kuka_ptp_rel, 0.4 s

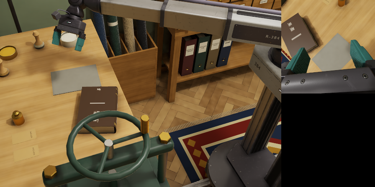R joints 36 216 220 44 -85 95, 817 -392 208, 47 52 -71, 74 -68 0, 94. Torso joints 748. Base. Camera 897 675 1024, -24 -64 -73, -94 35 0

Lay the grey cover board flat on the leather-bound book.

PTP_REL {A1 0.06, A2 0.1, A3 0.1, A4 0.16, A5 -0.03, A6 -0.06}
SET_torso({t1 -39.9})
